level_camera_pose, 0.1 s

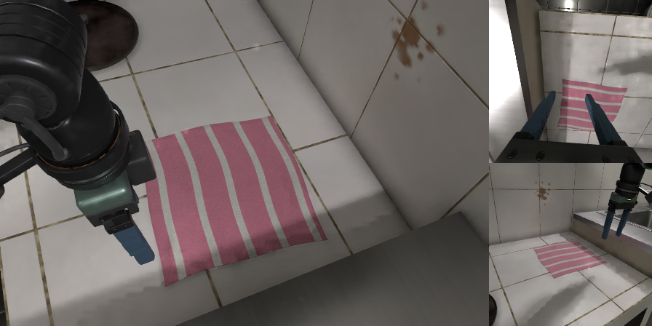R -80 422 199, 12 99 5, -36 0 93, 59. Camera 559, 7 83 56, 100 -9 0
R480605300512599505464500593059

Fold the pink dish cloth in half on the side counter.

R487609302517598506466500594055
